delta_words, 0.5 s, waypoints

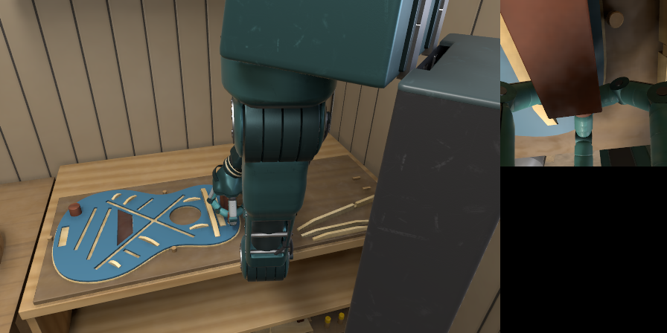R -45 633 775, 1 100 -3, 92 -2 -40, 16, tips 0 -17 136, 13 8 136, -14 8 136. Base. Camera 665, 0 52 85, 100 0 0

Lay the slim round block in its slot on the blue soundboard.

R down 6 close 15t500504498i494494495m506495495 B500500500
